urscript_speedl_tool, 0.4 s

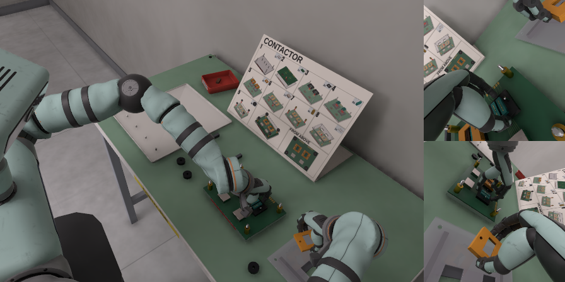R 227 715 391, 0 100 0, -28 0 96, 38, tips 13 13 104, 18 64 105, 3 65 105. L 122 750 515, 0 100 0, -83 0 -55, 23, tips 12 -15 105, 12 -64 105, 5 -37 55. Base. Camera 1647, 0 70 71, 100 0 0

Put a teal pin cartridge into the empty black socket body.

speedl(in_tool([0.000, 0.000, 0.000, 0.00, 0.00, 0.00]), a=5) # right
rq_move(180) # right
set_thumb([0.000, 0.000, 0.000]) # right
set_index([0.000, 0.000, 0.000]) # right
set_middle([0.000, 0.000, 0.000]) # right
speedl(in_tool([-0.002, 0.000, -0.009, 0.00, 0.00, 0.00]), a=5) # left
rq_move(180) # left
set_thumb([0.000, 0.000, 0.000]) # left
set_index([0.000, 0.000, 0.000]) # left
set_middle([0.000, 0.001, 0.008]) # left
set_base([0.000, 0.000, 0.000])
